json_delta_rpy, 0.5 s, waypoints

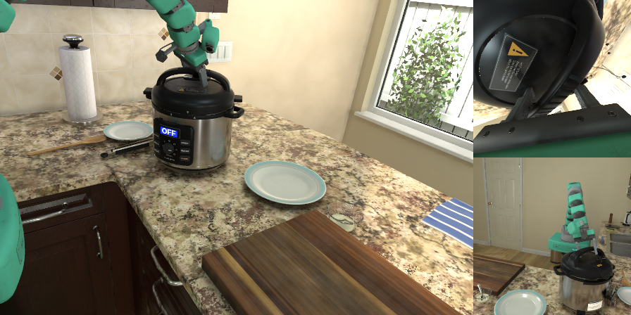R 690 226 302, 43 36 -83, -23 93 28, 73. Camera 168 -723 576, 54 71 -46, 82 -56 9

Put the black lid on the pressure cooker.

{"arm": {"position": {"x": 0.4, "y": 0.8, "z": -6.7}, "rotation": {"roll": -2.5, "pitch": -1.5, "yaw": 6.1}, "grip": 0.00}}
